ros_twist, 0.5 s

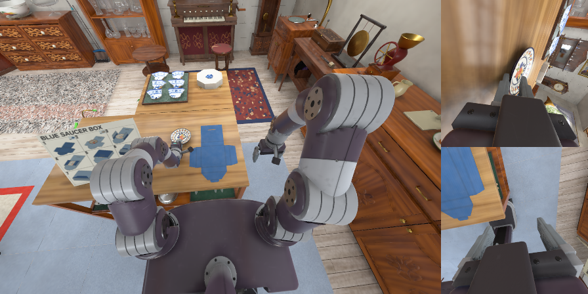R 336 -242 189, 0 0 -100, 0 -100 0, 94. L 571 211 25, 86 1 -50, 50 0 86, 24. Base. Camera 13 -6 796, 55 -4 -83, -8 -100 0

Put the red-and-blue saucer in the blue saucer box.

right_twist: {linear: {x: -0.001, y: 0.000, z: 0.000}, angular: {x: 0.00, y: 0.00, z: 0.00}}
right_gripper: {position: 0.094}
left_twist: {linear: {x: 0.008, y: -0.001, z: -0.002}, angular: {x: 0.00, y: 0.00, z: 0.00}}
left_gripper: {position: 0.016}
cmd_vel: {linear: {x: 0.000, y: 0.000}, angular: {z: 0.000}}
